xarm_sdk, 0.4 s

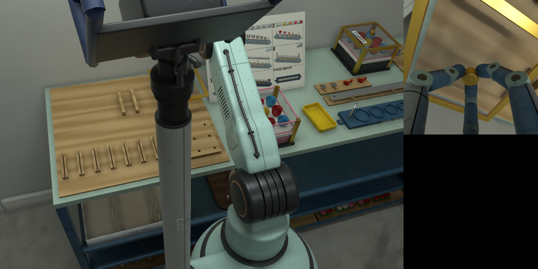R 620 -1 120, 0 0 -100, 2 100 0, 15, tips 0 -17 146, 14 8 146, -11 7 146. Base. Camera -389 317 1030, 60 -26 -75, -32 -94 7
arm.set_servo_cartesian([619.6, -0.9, 120.5, 180.0, 0.1, 178.8])
arm.set_gripper_position(90)
arm.move_thumb(0.0, -16.8, 146.0)
arm.move_index(14.2, 8.1, 146.4)
arm.move_middle(-11.5, 7.0, 145.6)
base.move(0.0, 0.0, 0.0)

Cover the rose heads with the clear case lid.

arm.set_servo_cartesian([566.1, -3.2, 152.2, 180.4, -0.4, 178.3])
arm.set_gripper_position(4)
arm.move_thumb(0.0, 5.5, 133.6)
arm.move_index(-13.3, -9.4, 126.0)
arm.move_middle(13.6, -7.4, 126.4)
base.move(0.0, -0.2, 0.0)
